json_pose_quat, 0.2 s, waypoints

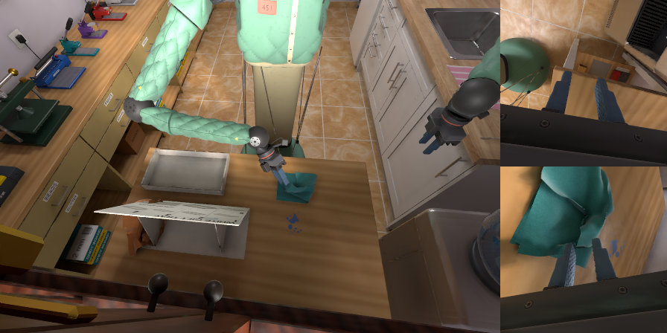R 580 61 45, 47 53 -71, 46 53 71, 24. L 507 515 228, 0 0 -100, 100 3 0, 33. Base. Camera 1025 19 868, -52 -10 -85, -11 99 -5
{"right": {"position": [0.580, 0.061, 0.045], "rotation": [0.136, 0.324, 0.865, 0.359], "gripper": 0.024}, "left": {"position": [0.507, 0.515, 0.228], "rotation": [0.000, 0.695, 0.719, -0.001], "gripper": 0.033}, "base": [0.000, 0.000, 0.000]}

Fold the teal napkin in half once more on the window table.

{"right": {"position": [0.573, 0.061, 0.046], "rotation": [0.158, 0.377, 0.843, 0.349]}, "left": {"position": [0.507, 0.514, 0.228], "rotation": [0.000, 0.694, 0.720, -0.001]}}
